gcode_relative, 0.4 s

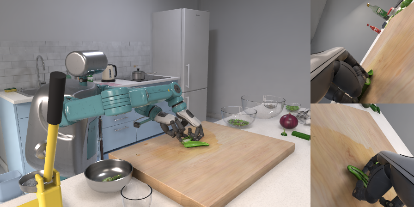R 627 -212 41, -11 6 -99, 90 -42 -13, 11, tips 17 29 106, 18 65 108, 7 44 66. L 582 -261 66, 55 -19 -81, -53 67 -51, 0, tips 21 -44 80, 17 -47 124, 6 -44 74. Camera 504 -1213 431, -2 97 -22, 100 2 -1

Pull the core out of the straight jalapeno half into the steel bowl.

T1 G91 G1 X0.0 Y0.0 Z0.0 A0.0 B0.0 C0.0 S0.0
T1 M100 (middle) 0.0 1.0 -2.4
T2 G91 G1 X5.8 Y3.5 Z-10.1 A0.7 B-0.2 C0.0 S0.0
